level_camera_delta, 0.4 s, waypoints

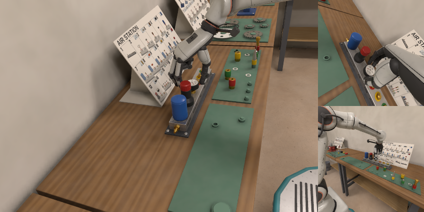R 57 520 850, 1 100 1, -98 1 -21, 53, tips 21 29 177, 34 104 178, 9 104 178, -14 57 94, -30 56 85. Base. Camera 598, -8 58 81, 99 13 0

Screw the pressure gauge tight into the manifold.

R499500501498460500491t500505500i500496500m500496500r500500499l501500499 B500500500
